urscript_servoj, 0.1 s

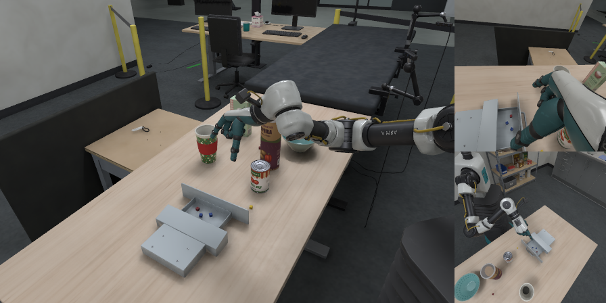R joints 16 58 124 23 -100 97, 466 -470 284, 48 7 -88, 29 -95 8, 72, tips 15 -12 123, 15 105 124, 6 43 74, -10 40 66, -21 39 60. Torso joints 386. Camera 590 235 740, -16 -82 -55, -98 21 -4
servoj([0.2855, 1.0061, 2.1713, 0.3930, -1.7533, 1.6907])
rq_move(65)
set_thumb([0.015, -0.012, 0.123])
set_index([0.015, 0.105, 0.124])
set_middle([0.006, 0.043, 0.074])
set_ring([-0.010, 0.040, 0.066])
set_little([-0.021, 0.039, 0.060])
set_torso([0.386])

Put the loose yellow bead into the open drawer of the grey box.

servoj([0.2081, 0.8853, 2.1587, 0.1959, -1.7840, 1.8148])
set_index([0.015, 0.106, 0.124])
set_middle([0.007, 0.044, 0.074])
set_ring([-0.010, 0.041, 0.066])
